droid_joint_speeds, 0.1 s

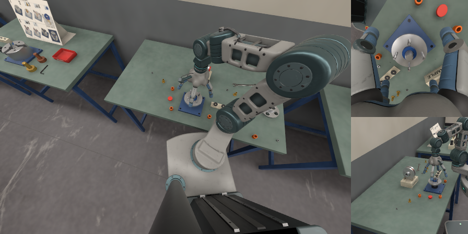R joints 40 -69 -13 132 0 62 52, 399 13 143, -1 0 -100, 92 -39 0, 160, tips 0 -93 157, 93 0 157, 0 93 157, -94 0 157. Torso joints 585. Base. Camera 0 158 684, 42 -4 -91, -9 -100 0

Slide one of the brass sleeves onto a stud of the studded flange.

[-0.21, 0.16, 0.25, -0.41, 0.00, 0.16, 0.05, 0.11, 0.000, 0.000, 0.000, 0.000, 0.000, 0.000, 0.000, 0.000, 0.000, 0.000, 0.000, 0.000, 0.000, 0.000, 0.000, 0.00]
